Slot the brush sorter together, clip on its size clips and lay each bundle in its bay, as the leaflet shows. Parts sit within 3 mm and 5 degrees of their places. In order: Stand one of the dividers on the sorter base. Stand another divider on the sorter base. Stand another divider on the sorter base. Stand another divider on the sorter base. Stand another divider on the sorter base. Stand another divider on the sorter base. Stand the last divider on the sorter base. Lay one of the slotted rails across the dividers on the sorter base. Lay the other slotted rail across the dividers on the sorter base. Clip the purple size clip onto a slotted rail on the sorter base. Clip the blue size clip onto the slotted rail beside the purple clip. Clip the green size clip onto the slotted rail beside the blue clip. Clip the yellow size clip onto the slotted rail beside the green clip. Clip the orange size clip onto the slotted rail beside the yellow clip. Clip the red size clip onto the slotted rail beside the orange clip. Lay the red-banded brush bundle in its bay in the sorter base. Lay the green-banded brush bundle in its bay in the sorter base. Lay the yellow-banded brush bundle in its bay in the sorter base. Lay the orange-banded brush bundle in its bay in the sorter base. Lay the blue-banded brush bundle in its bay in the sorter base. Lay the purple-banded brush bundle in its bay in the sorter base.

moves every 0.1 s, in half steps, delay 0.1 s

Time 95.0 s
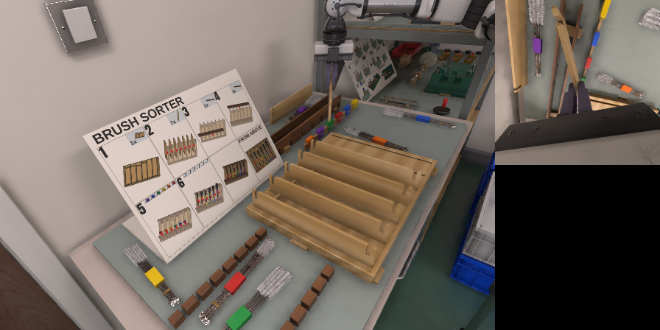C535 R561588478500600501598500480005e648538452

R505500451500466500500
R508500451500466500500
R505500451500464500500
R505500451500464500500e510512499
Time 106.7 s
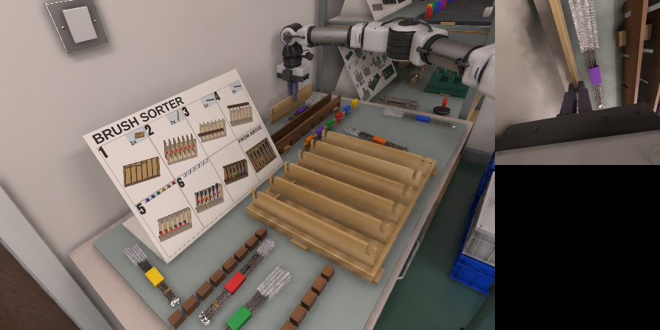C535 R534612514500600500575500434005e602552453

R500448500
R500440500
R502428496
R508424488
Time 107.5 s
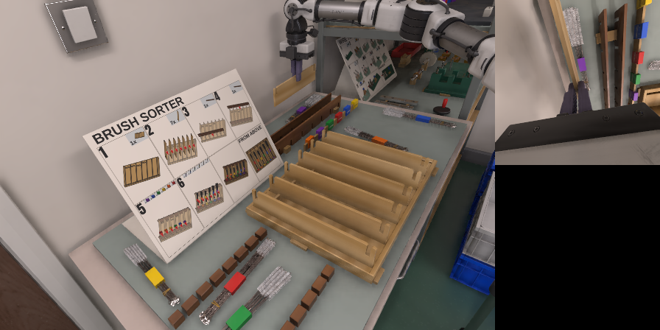C535 R539591506500600501578501438005e613540454

R536502431497464500500
R534502438499462498500
R531502444500462500500
R528502447500462500500
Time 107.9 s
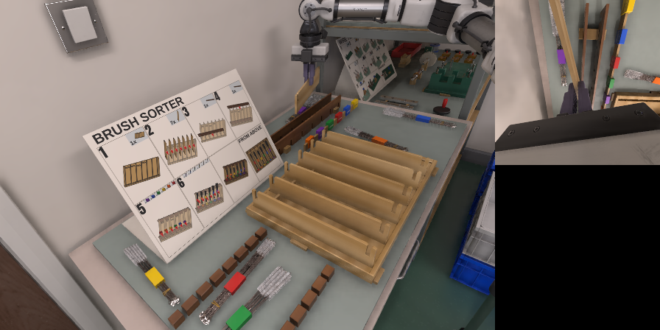C535 R547590491500600501591501459005e630539455

R527502449499462498500
R526500451499462498500
R524500452500462500500
R526500454500464500500
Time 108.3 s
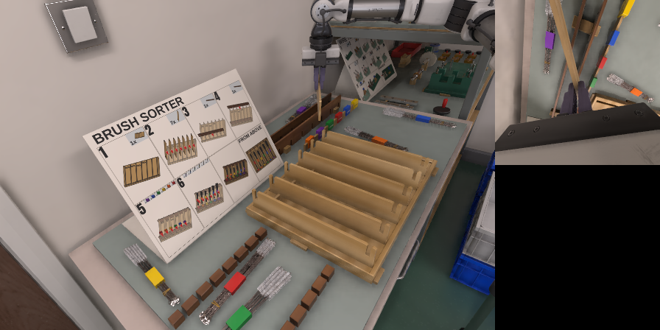C535 R552591480500600501599500486005e639539454

R526500454499464498500
R526502454499462498500
R524500452500462500500
R524500452500464500500
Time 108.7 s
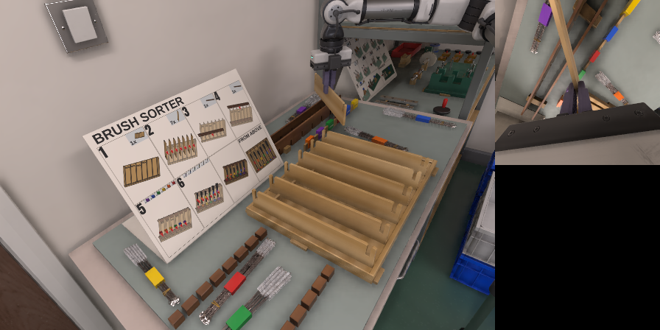C535 R558591470500600502599500514005e647539452

R524500452500464500500
R527500452499464498500
R529500451499464498500
R529500448500462500500
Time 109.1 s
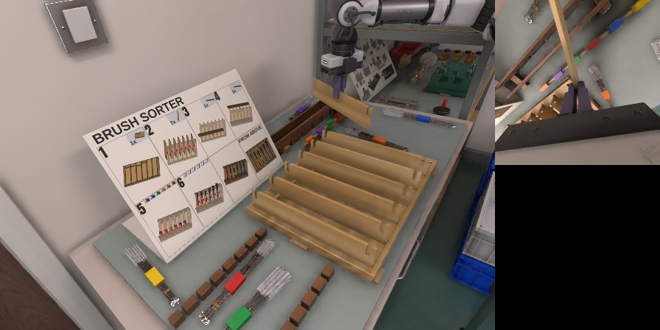C535 R563591460499600502592500540005e654540450

R531500444500462500500
R534498438500464500500
R537498430500464500500
R541498422499466498500
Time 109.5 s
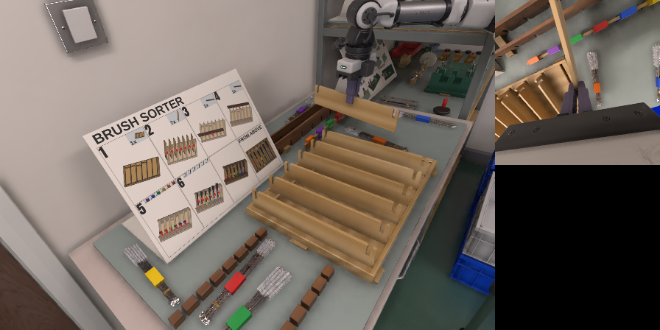C535 R570591448498600502577500564005e661541448

R542502421499480498500
R540508425
R531524441
R520542462
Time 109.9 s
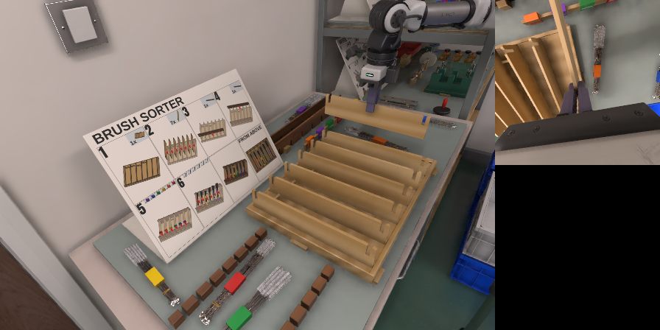C535 R579591431498600502566499575005e669542444

R508548482
R503544495
R500532500500498500500
R501522502
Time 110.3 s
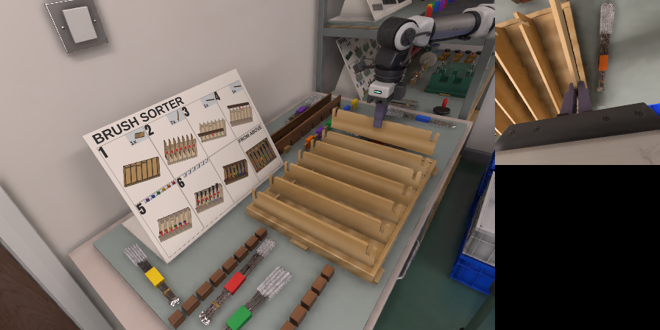C535 R581600426499600501566500575005e671547444

R500512500500500500500
R500504500
hold
hold
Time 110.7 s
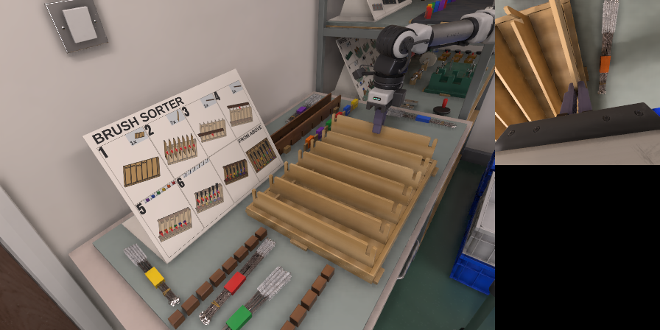C535 R581604426499600501566500576005e671548444

R500502500
R500504500501500502500
R500506500
R502506499
R502506499
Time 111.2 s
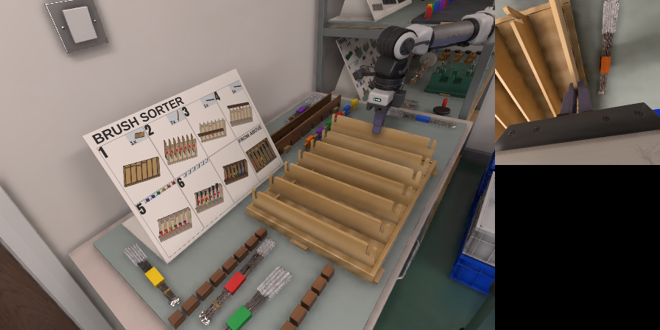C535 R581604426498600502566500576005e671549444

R502504499
R503502497
R505500496
R505500496
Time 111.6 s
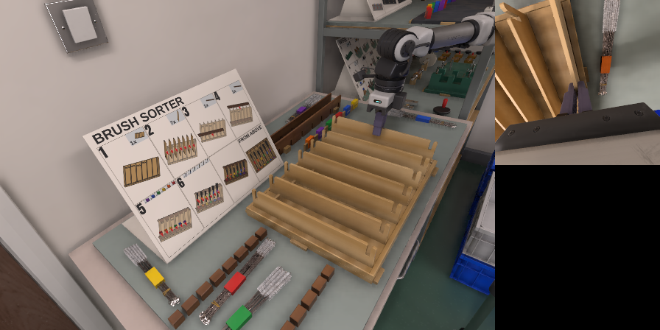C535 R582605426498600502566500576005e672549444

hold
R502502499499500498500
R502504499
R502504499497500497500
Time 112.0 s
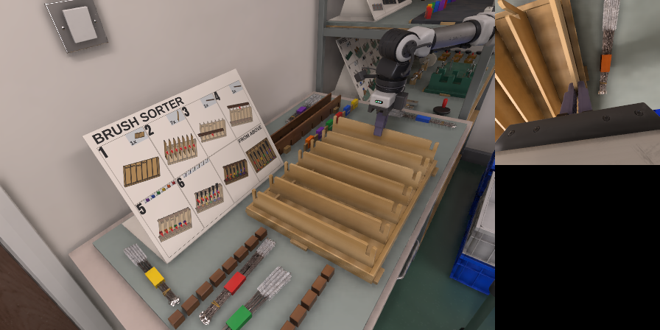C535 R582606426498600502566500575005e672549443

R502506499
R502506499
R502508499499500498500
R500508500
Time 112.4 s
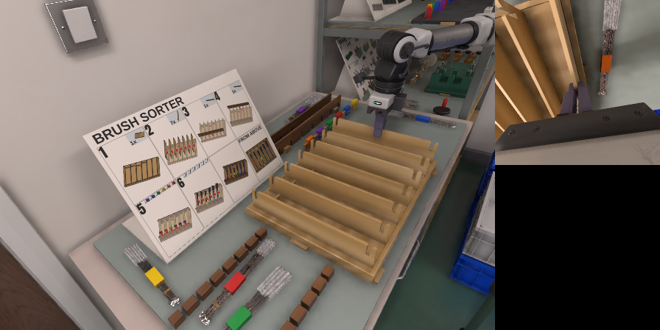C535 R582607426499600501566500575005e671550444

R500510500499500498500
R500508500
R500506500
R500506500
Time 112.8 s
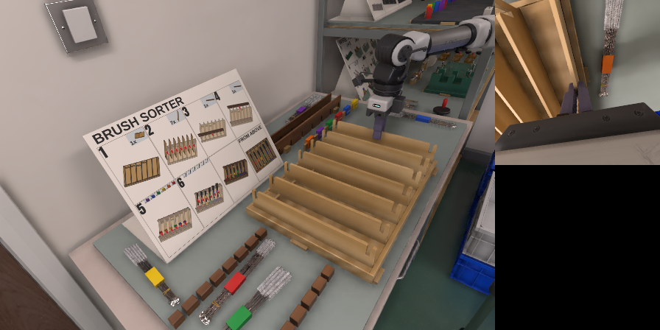C535 R582608426500600500566500575005e671550444

hold
R500502500
hold
hold
R500502500500500500515
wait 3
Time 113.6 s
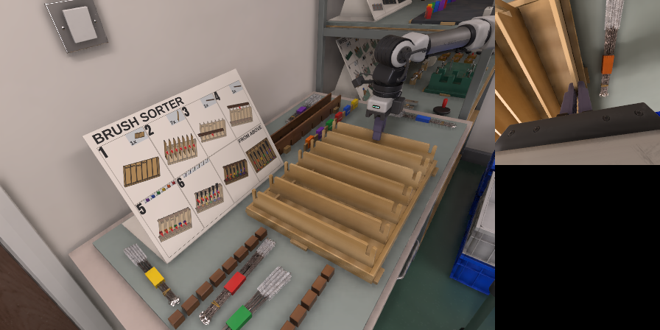C535 R582609426500600500566500575005e671551444

hold
R500502500
hold
hold
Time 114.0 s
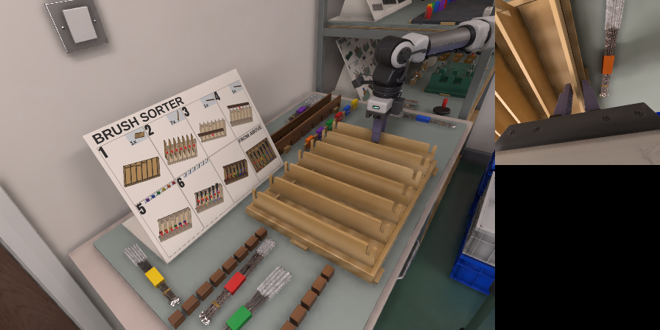C535 R582609426500600500566500575020e671551444

hold
R500480500
R500458500
R497442503
R491438508500502500500
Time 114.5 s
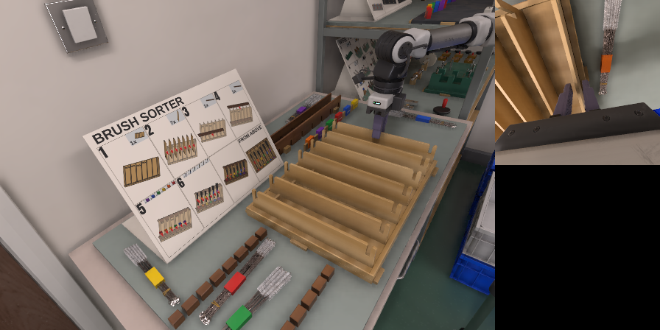C535 R582605426500600500566500575020e671549444

R476448521500514500500
R461464534500526500500
R456482541500534500500
R459496538500536500500
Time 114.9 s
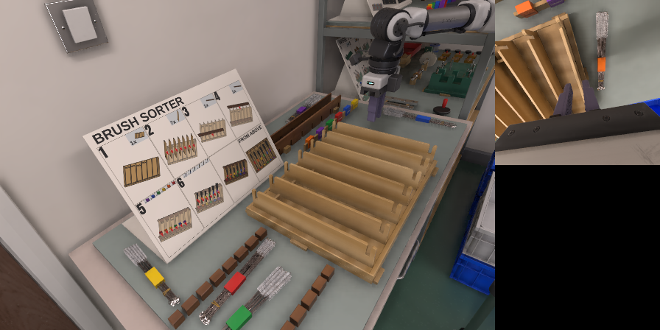C535 R577594430500600500573500569020e666542446

R464500534500536500500
R465500530500536500500
R468500530500536500500
R470500529501536502500
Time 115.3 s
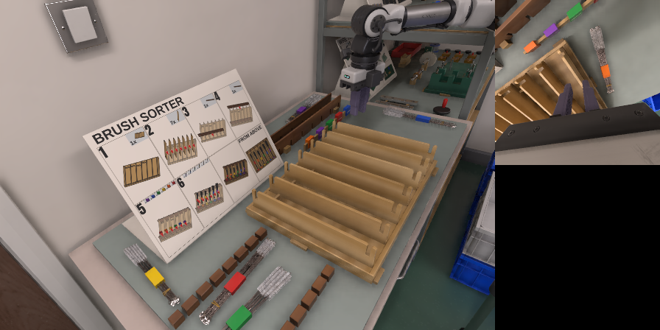C535 R569594438500600500588500547020e659539449

R470498526501536502500
R471498525500536500500
R470500526500536500500
R470500526501536502500
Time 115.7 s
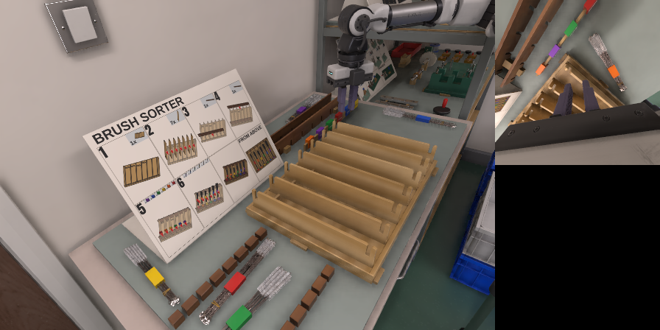C535 R563593443500600500598500521020e653537450

R471500525501536502500
R473500524500536500503
R471500525500536500500
R473500527500536500500
